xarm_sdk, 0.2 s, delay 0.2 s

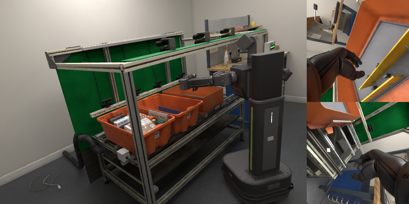R 559 -288 235, 27 -28 -92, 79 61 5, 18, tips 13 24 104, 20 55 105, 5 55 105, -9 34 56, -18 33 50. L 581 265 161, 36 21 -91, -50 86 0, 18, tips 13 -24 105, 20 -55 106, 6 -54 105, -8 -34 55, -18 -33 50. Base. Camera -1278 964 745, 94 -13 -32, -19 -97 -14
right.set_servo_cartesian([558.5, -287.9, 235.2, 177.2, 22.6, 126.2])
right.set_gripper_position(193)
right.move_thumb(12.9, 24.0, 104.4)
right.move_index(19.8, 54.8, 105.4)
right.move_middle(5.1, 54.9, 105.0)
right.move_ring(-8.7, 33.6, 55.6)
right.move_little(-18.2, 32.9, 49.8)
left.set_servo_cartesian([581.0, 264.8, 160.8, 179.8, 24.9, -149.9])
left.set_gripper_position(191)
left.move_thumb(13.0, -23.8, 104.6)
left.move_index(19.9, -54.9, 105.8)
left.move_middle(6.0, -54.3, 104.9)
left.move_ring(-8.4, -34.0, 55.4)
left.move_little(-18.1, -32.6, 49.8)
base.move(0.0, 0.0, 0.0)

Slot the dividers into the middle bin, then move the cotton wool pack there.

right.set_servo_cartesian([558.6, -288.0, 235.1, 177.2, 22.6, 126.2])
right.set_gripper_position(194)
right.move_thumb(12.9, 23.6, 104.5)
right.move_ring(-8.7, 33.5, 55.6)
right.move_little(-17.6, 33.1, 49.3)
left.set_servo_cartesian([581.9, 265.1, 112.3, 179.8, 24.9, -149.9])
left.set_gripper_position(195)
left.move_thumb(13.0, -24.3, 104.6)
left.move_index(19.2, -54.1, 105.8)
left.move_middle(6.0, -54.4, 104.9)
left.move_little(-17.9, -32.5, 49.7)
